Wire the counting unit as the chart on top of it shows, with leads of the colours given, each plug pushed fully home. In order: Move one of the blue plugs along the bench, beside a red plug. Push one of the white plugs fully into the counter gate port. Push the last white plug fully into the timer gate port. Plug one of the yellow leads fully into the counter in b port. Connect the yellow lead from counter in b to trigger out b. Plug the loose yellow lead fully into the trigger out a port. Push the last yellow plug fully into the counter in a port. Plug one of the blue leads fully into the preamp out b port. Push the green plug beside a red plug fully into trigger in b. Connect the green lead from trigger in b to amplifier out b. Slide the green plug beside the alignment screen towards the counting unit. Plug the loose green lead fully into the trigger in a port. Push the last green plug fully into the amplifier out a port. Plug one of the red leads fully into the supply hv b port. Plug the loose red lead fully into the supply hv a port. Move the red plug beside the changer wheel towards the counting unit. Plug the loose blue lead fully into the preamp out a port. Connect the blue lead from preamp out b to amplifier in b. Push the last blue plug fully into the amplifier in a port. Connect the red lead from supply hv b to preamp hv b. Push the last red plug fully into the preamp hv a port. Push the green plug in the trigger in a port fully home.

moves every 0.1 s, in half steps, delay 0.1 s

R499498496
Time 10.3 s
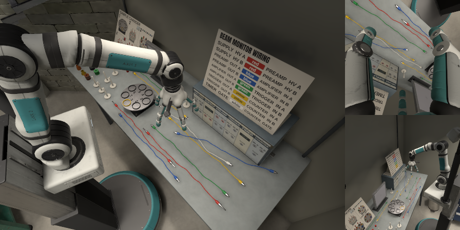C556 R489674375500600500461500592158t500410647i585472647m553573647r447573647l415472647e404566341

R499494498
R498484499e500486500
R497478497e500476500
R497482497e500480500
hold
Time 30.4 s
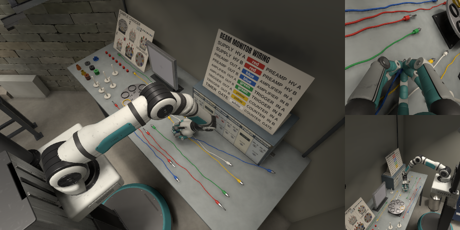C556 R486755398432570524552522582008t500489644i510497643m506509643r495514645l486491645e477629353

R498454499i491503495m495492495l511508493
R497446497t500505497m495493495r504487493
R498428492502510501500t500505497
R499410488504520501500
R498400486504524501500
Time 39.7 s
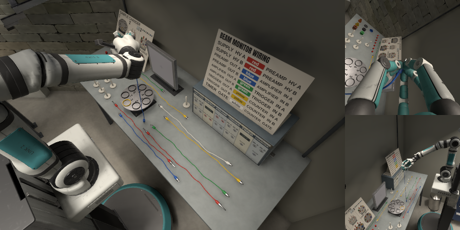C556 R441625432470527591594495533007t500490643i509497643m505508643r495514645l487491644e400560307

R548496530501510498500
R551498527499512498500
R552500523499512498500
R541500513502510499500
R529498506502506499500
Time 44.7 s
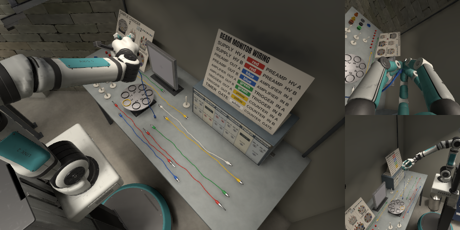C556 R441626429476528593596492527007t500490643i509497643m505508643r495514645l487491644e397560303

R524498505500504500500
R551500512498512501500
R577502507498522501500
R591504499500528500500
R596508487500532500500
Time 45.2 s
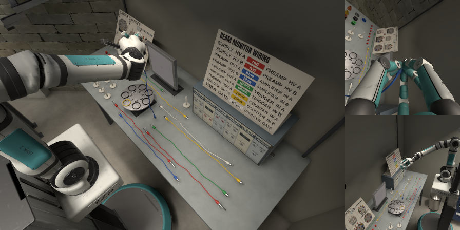C556 R453626431487529595598493516007t500490643i509497643m505508643r495514645l488491644e400560307

R597512476498536501500
R594518467499538502500
R590522460499536504500
R587524454500536506500
R582524452500538508500
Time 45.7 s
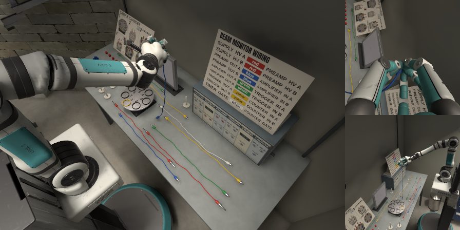C556 R477631425513530594599495487007t500490643i509497643m505508643r495513645l488491644e402560309

R575528449501538510500
R569532449499536511500
R566536446499536511500
R563538443501536512500
R558538440502534514500
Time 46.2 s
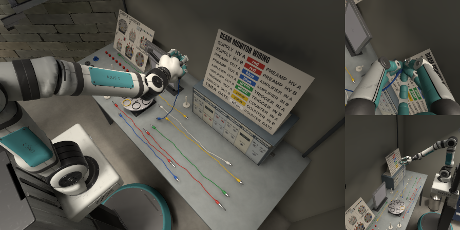C556 R498639411541533585589504455007t500490643i509497643m505508643r495513645l488491644e404560311

R553538439502534516500
R548538441504534515500
R544540442504534515500
R542540442504532515500
R541540440504532515500
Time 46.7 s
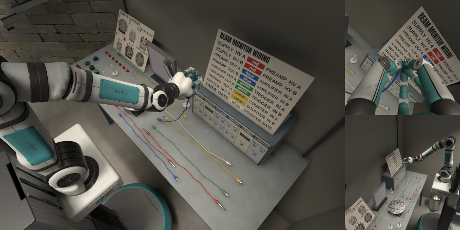C556 R513650395560538570570518431007t500490643i509497643m505508643r495513645l488491644e409560313

R538544443505534517500
R534546444505534517500
R530548444505532517500
R527548442506532515500
R525550441506532515500
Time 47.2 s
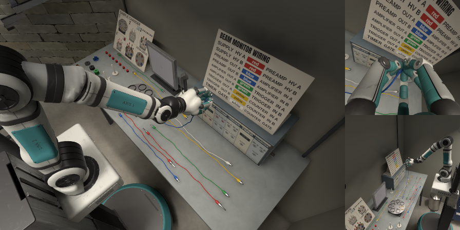C556 R523663380572546552542531415007t500490643i509497643m505508643r495513645l488491644e415561316

R521550442506532515500
R518552441506534515500
R516554439506534515500
R513554438506534513500
R512554438506534513500
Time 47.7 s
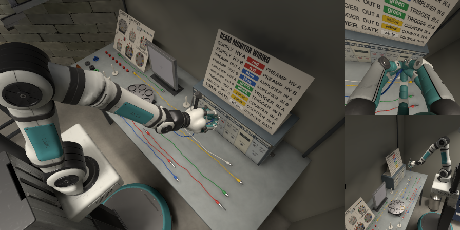C556 R529678363578554532510541409007t500490643i509497643m505508643r495513645l488491644e425563319

R509558437504534513500
R507558436504534513500
R505560436503534512500
R505560436503534510500
R501558437501536510500
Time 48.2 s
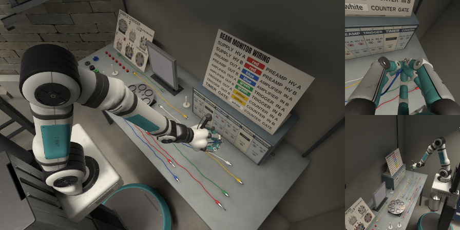C556 R532695346578562510476544414007t500490643i509497643m505508643r495513645l488491644e436567322

R495558439499536511500
R491560438498536509500
R490564436498536509500
R493566438496536507500
R491568438494534508500
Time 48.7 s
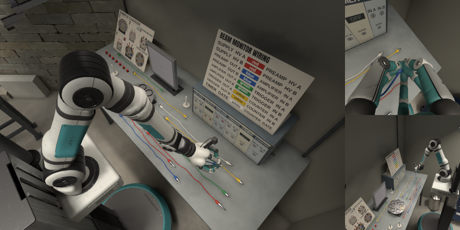C556 R531712328571569485445541427007t500490643i509497643m505508643r495513645l488491644e449575325

R489570439494534508500
R486572435493536506500
R481572435491534507500
R477570434490534507500
R476574436488532508500
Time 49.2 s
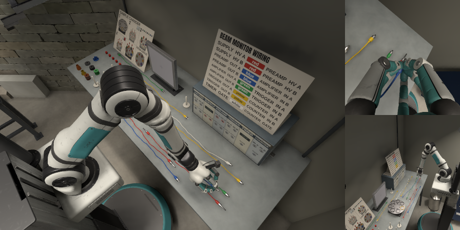C556 R527732310556572460421532447007t500490643i509497643m505508643r495513645l488491644e466589328

R475576443487528506500
R479572454489522505500
R484560467491514505500
R491544482
R498528494498502501500
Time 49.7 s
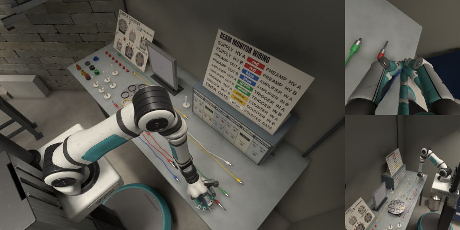C556 R521752296541570441409523464007t500490643i509497643m505508643r495513645l488491644e479608329

R499518498
R498514501r505488493l510507494
R498508501t500501499i497501497m498497497r502492495l506506496
Rt500494501i505498501m503504501r497499499l498503500
Rt500489503i511497503m507509503r493504501l493501502
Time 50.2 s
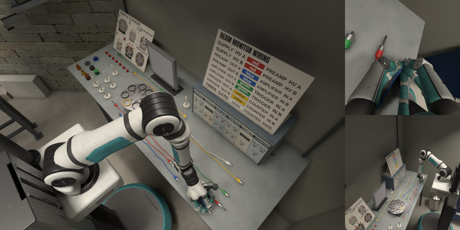C556 R521757295540569440409522465007t500490644i509497643m505508643r495514645l488491644e482613329

Rt500490503i511497503m507509504r493504502l492501502
Rm505507503r493503502l492502502
Rr494502501l494503501
R498494499t500495500i505498501m503504500r493504501l492502501
R498492499t500492500i507498500m504506500r491508500l488500500
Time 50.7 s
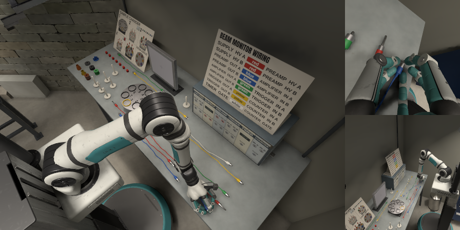C556 R521757295540569440409522465027t500479647i520494646m512517646r488518646l480492646e482613329

R499494498i507498500m504506500r491508500l488499500
Rr493507500l490498500
Rr494506501
hold
R498500499r496504502l494499502
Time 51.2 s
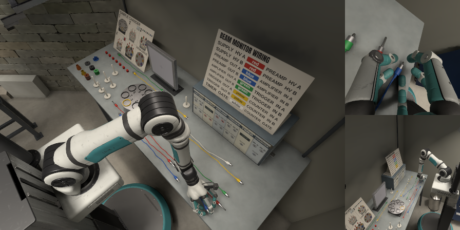C556 R521756295540569440409522465043t500471647i528491646m517523647r481524645l471492645e481612329

R498488499r497504502
R498474501t500501500i499500500m500499500r497505502l494498502
R506460513502500506500t500505500i496501500m497496500r503498500l503500500
R513454532503500512500t500508500i493502500m495493500r506493500l509501500
R526462555503498512500t500510500i490503500m494491500r508490500l513503500
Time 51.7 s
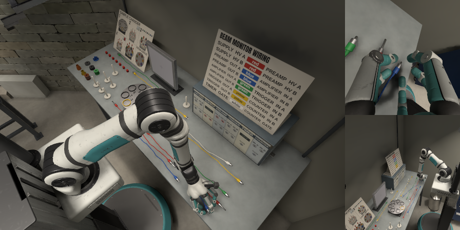C556 R521751296539570440409520465045t500472647i527491646m517523647r479528647l466490647e479607329

R540474574504494507500t500511500i489503500m493491500r508490500l512503500
R548484582507492504500t500505500i490503500m497495500r508490500l512503500
R550490581509492502500t500505500i495502500m496495500r507490500l511503500
R551494577509492502500t500503499i496502499r504494499l506502499
R553498576509492502500t500502499m498498499r502497498
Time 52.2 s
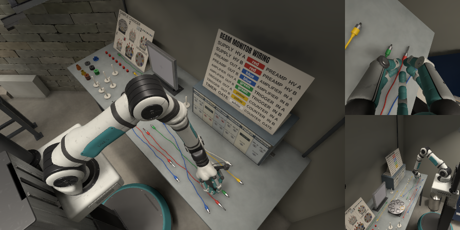C556 R533745316537576446409517461018t500484647i515495647m510513647r489515648l482494648e474603336

R552504574511492503500t500508496i488504494m493490493r507491493l511504493
R551510571513492502500t500499500i499500500m499498499r501499500l501500500
R543518556514492506500t500505498i492502496m495492496r505493496l508503496
R533524543513494509500t500510494i485505490m490486490r510487490l515505491
R519518522508498506500t500515491i479507485m486481484r513482485l521507485
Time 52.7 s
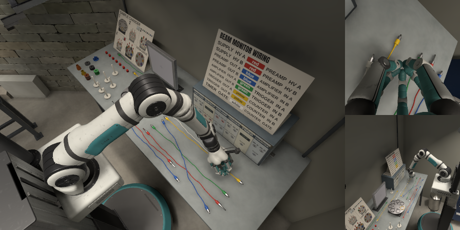C556 R547748336537582457412517457008t500487645i511496646m507509646r493509646l488496645e475609341

R506506507t500512493i483506488m489485487r511485488l517506488
Rt500510494i485505489m491487489r510488490l514505490
R498498499502500499500t500508495i487505491m492489491r509489492l512505492
R498498499i488504492m492490492r508490493l511504493
R499498498t500507496i489504493m493490493r507491493l510504494
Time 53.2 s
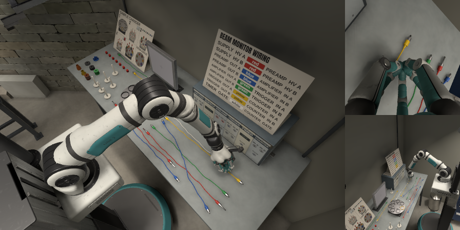C556 R549750339535585460412517456002t500490644i509497644m505507645r494507644l491497644e476611342

R511506487t500497502i504499502m503504502r498504502l497499502
R525514470m502503502r498503502
R533518463
R535518463500498500500l499500501
R524518474
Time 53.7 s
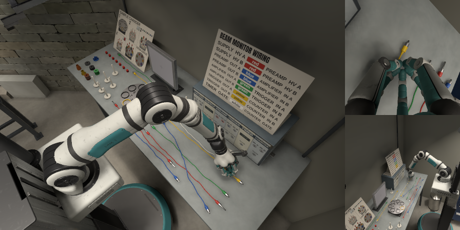C556 R554753334535585460411516457010t500487646i512496646m508510647r492510646l488496646e479615339

R507518490
R500516500
R498516501
R504512491
R508504477
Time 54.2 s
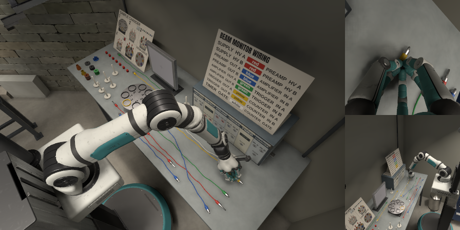C556 R557758331536585461412516456010t500487647i513496646m508510647r492510647l488496646e482620337

R512502468
R513502467
R514502469
R513502467l497500502
R513502467
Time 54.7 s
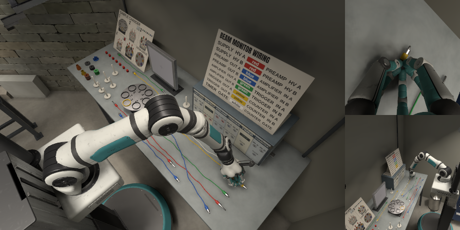C556 R561759324536585461412517456010t500487646i513496646m508510647r492510647l489496646e484621333

R513502467l496500502
R513504467
R513504467
R513502465l495500503
R513502465
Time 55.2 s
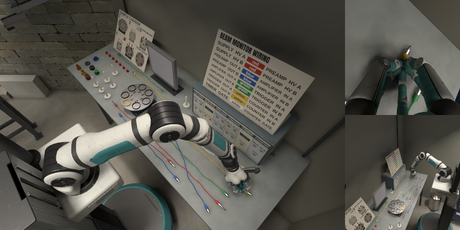C556 R565759316536585461412517456010t500487646i513496646m508510647r492510647l490496645e485622328

R511502466l494500503
R510502468
R506502477
Rl494500503
R499502496
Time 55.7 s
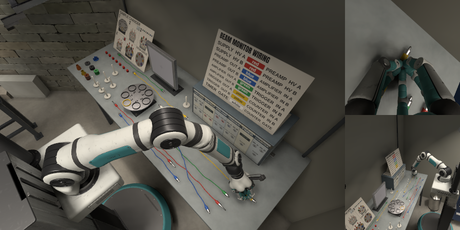C556 R568759309536585461412517456010t500487647i513496646m508510647r492511647l489496646e486623323

hold
Rl494500503
R497494497l493500503
R498482499t500499500i501500500m501501500r499501500l492500503
R499462498t500496500i504499500m503504500r497504500l489499501
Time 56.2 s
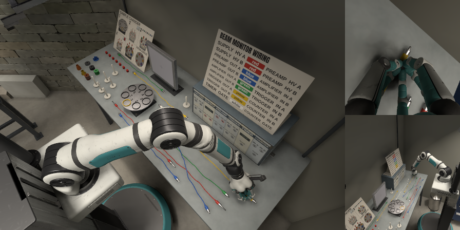C556 R568758309536585461412517456010t500487647i513496646m508510647r492511647l487496647e486623323

R498444501t500499500i501500500m501501500r500501500l498499500
R477440507498504501500t500497500i504499500m502503500r498503500l500498498
R453448518492508500500t500495500i506498500m503505500r497505500l500498498
R443462539489504499500t500491500i509497500m505508500r494508500l496497498
R445474563491498498500t500489500i511496500m507509500r493509500l491497499
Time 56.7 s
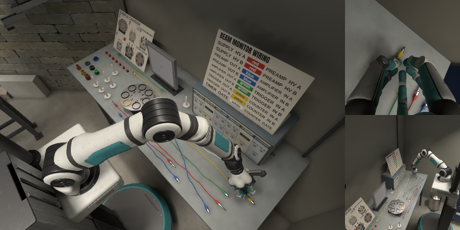C556 R564746310535584458411516458018t500483646i516495646m510513647r490514646l482495647e482611325

R451484576493494498500t500491500m506508500r494508500
R454488580493490498500l494498500
R459492581493488496500
R463498581495490495500
R463504583495490495500
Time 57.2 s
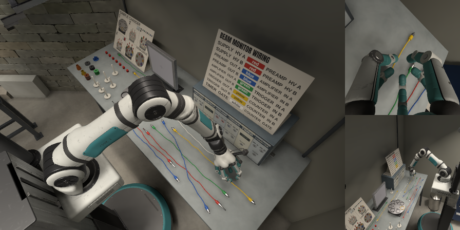C556 R551741330540579454414515451042t500471646i527491646m517523646r483523646l473491646e475606338

R464506585494488493500
R465512583495488491500i501500500
R469520582497490490500
R481532564497494488500
R491544542496500487500
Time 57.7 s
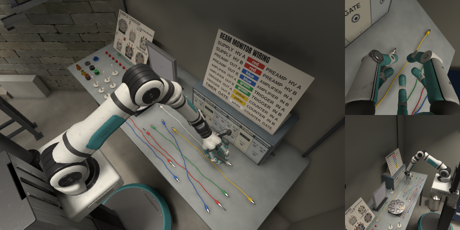C556 R543744354550574455421518442042t500471646i528491646m517524647r483524646l472491646e469609354

R497534520499502490500
hold
hold
R499498496
R501500498
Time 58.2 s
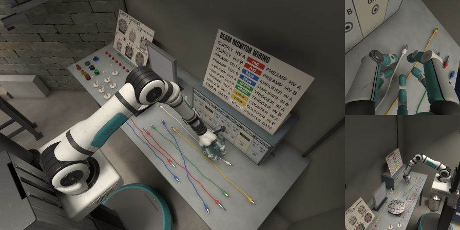C556 R542750360555570454422522441042t500471646i528491646m517524647r483524646l472491646e469617359

R513500488500498500500
R526500476
R533502470500498500500
R533502470500496500500
R533500470500496500500
